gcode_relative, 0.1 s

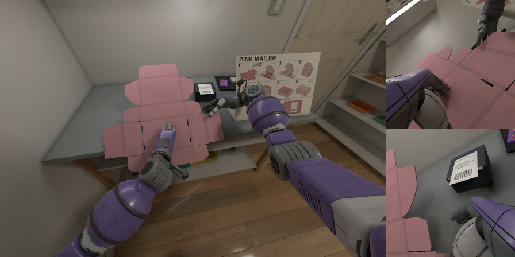R 664 -183 839, -15 88 -46, 93 -3 -36, 96, tips 15 -12 123, 21 104 125, 4 107 125, -13 107 122. L 552 9 792, 60 -1 -80, -77 26 -58, 96, tips 15 12 123, 21 -106 124, 4 -107 126, -13 -107 122. Base. Head -11 46. Camera 187 -16 1231, 68 -14 -72, -20 -98 0

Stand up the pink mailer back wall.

T1 G91 G1 X0.0 Y15.1 Z0.7
